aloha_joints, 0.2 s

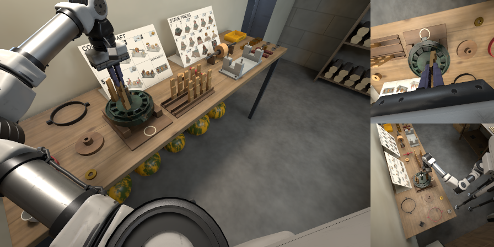R joints -55 106 76 87 74 104 112, 766 81 1089, 0 -1 -100, -53 85 -1, 7. Torso joints 630. Base. Camera 244 -20 1418, 63 -17 -76, -26 -96 0
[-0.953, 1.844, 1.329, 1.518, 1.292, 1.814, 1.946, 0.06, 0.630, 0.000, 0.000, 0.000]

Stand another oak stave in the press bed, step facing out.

[-0.955, 1.859, 1.367, 1.419, 1.297, 1.808, 2.305, 0.00, 0.630, 0.000, 0.000, 0.000]
